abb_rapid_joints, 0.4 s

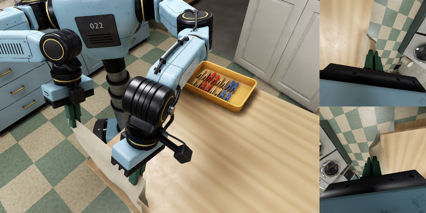R joints 105 16 -92 96 -97 95 -147, 477 -36 1063, 34 -13 -93, -67 66 -34, 3. L joints 100 19 -93 50 102 -77 -104, 647 134 1060, 24 -24 -94, 67 -66 34, 3. Torso joints 268. Camera 831 200 1511, -65 0 -76, 7 100 -5
T_ROB_R: MoveAbsJ [104.6,15.6,-91.7,96.0,-96.5,95.0,-147.4], vmax, fine, tool0;
T_ROB_R: g_MoveTo 3.2;
T_ROB_L: MoveAbsJ [99.9,18.5,-92.5,49.7,101.6,-77.4,-103.6], vmax, fine, tool0;
T_ROB_L: g_MoveTo 3.0;
Set_torso [267.5];

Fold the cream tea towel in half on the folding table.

T_ROB_R: MoveAbsJ [104.5,15.5,-91.8,95.9,-96.4,95.1,-147.5], vmax, fine, tool0;
T_ROB_R: g_MoveTo 6.3;
T_ROB_L: MoveAbsJ [99.9,18.6,-92.6,49.7,101.4,-77.2,-103.6], vmax, fine, tool0;
T_ROB_L: g_MoveTo 5.0;
